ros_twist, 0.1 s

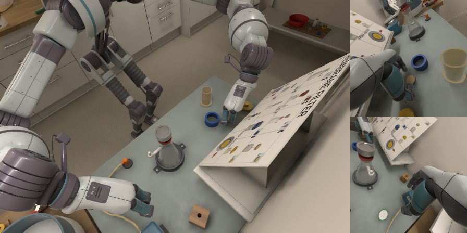R 643 -632 1002, -1 0 -100, 93 38 -1, 66, tips 21 14 153, 29 100 154, 6 101 154. L 751 -153 863, 0 0 -100, -4 100 0, 28, tips 24 -25 133, 25 -92 135, 9 -55 93. Camera 848 -641 1525, -37 47 -80, 86 51 -9

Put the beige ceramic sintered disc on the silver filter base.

right_twist: {linear: {x: 0.000, y: 0.000, z: 0.000}, angular: {x: 0.00, y: 0.00, z: 0.00}}
right_gripper: {position: 0.066}
right_thumb: {thumb_x: 0.000, thumb_y: 0.000, thumb_z: 0.000}
right_index: {index_x: 0.000, index_y: 0.000, index_z: 0.000}
right_middle: {middle_x: 0.000, middle_y: 0.000, middle_z: 0.000}
left_twist: {linear: {x: 0.002, y: -0.003, z: -0.027}, angular: {x: 0.00, y: 0.00, z: 0.00}}
left_gripper: {position: 0.028}
left_thumb: {thumb_x: 0.000, thumb_y: 0.000, thumb_z: 0.000}
left_index: {index_x: 0.000, index_y: 0.000, index_z: 0.000}
left_middle: {middle_x: 0.000, middle_y: 0.000, middle_z: 0.000}
